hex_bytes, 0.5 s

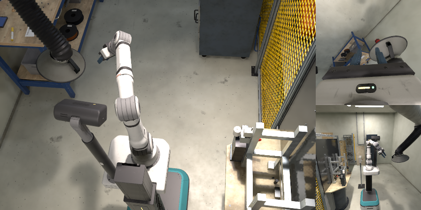R -414 1304 1030, -61 78 12, -63 -38 -68, 41. Camera 1944, -8 87 49, 100 10 0

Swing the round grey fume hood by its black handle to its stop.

64BABAA075FF9924E4A01
